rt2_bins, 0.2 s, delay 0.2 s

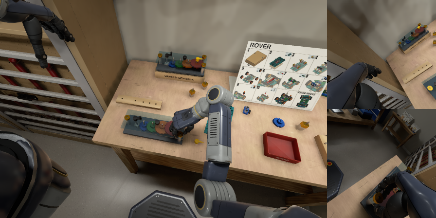R 406 5 82, 1 0 -100, -34 94 0, 20, tips 14 29 124, 26 67 126, 6 60 125, -10 40 61, -22 40 55. L 406 374 434, 0 0 -100, -100 0 0, 96, tips 15 12 123, 21 -106 124, 4 -106 125, -13 -107 122, -28 -104 102. Base. Head 12 55. Camera 104 17 684, 56 12 -82, 21 -98 0

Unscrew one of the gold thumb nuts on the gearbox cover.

0 128 128 128 128 128 128 152 127 129 128 128 128 128 128 127 128 128 128 128 128 128 128 128 128 128 128 128 128 0 128 128 128 128 128 128 128 128 128 128 128 128 128 128 128 128 128 128 128 128
